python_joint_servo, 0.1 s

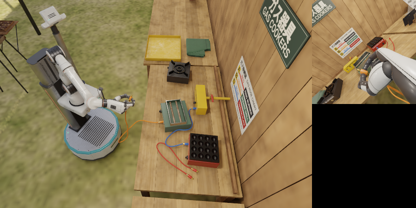R joints 18 0 128 81 61 -61, 619 87 1067, 23 92 -32, 96 -26 -6, 3, tips 26 49 154, 27 81 156, 9 64 89, -15 61 79, -31 59 73. Torso joints 422. Base. Camera 1243 -628 2212, -30 52 -80, 88 48 -2
arm.servo_j([0.316, 0.003, 2.236, 1.419, 1.069, -1.060])
arm.gripper.move(0.003)
arm.move_thumb(0.026, 0.049, 0.154)
arm.move_index(0.027, 0.081, 0.156)
arm.move_middle(0.009, 0.064, 0.089)
arm.move_ring(-0.015, 0.061, 0.079)
arm.move_little(-0.031, 0.059, 0.073)
torso.move(0.422)
base.move(0.000, 0.000, 0.000)

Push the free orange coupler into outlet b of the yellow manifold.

arm.servo_j([0.202, -0.089, 2.265, 1.388, 0.944, -0.910])
arm.gripper.move(0.000)
arm.move_thumb(0.028, 0.065, 0.147)
arm.move_index(0.029, 0.065, 0.147)
arm.move_little(-0.030, 0.059, 0.073)
